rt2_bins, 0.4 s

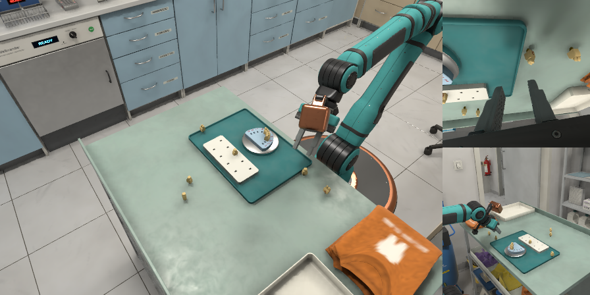R 413 9 88, 61 10 -79, -17 99 -1, 33. Camera 1004 286 732, -47 -50 -72, -72 69 -1

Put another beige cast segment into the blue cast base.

0 133 157 123 128 130 222 178
